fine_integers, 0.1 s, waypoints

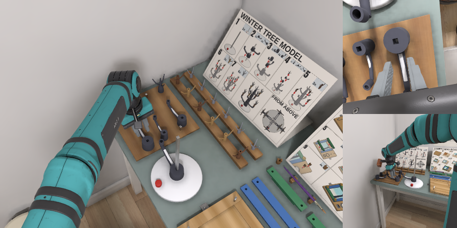R 628 -125 44, -7 -16 -99, -51 86 -10, 26. Base. Camera 66 -217 925, 58 -1 -81, -2 -100 0
62842,-12518,4386,7871,-29228,2053,2625,0,0,0

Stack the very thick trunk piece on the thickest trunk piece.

62667,-12345,1758,7860,-29260,2164,2625,3,0,-1
